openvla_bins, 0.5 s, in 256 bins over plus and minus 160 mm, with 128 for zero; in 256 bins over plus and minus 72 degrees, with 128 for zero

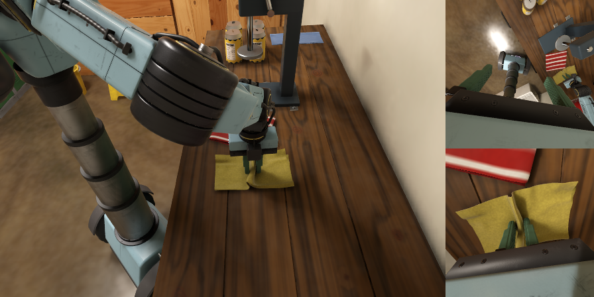R 78 51 742, 8 70 71, 100 -7 -4, 19. L -146 -577 735, 7 70 71, 67 49 -55, 110. Camera 1484, -7 -70 -71

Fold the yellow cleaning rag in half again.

128 124 124 128 128 128 27 128 128 128 128 128 128 255
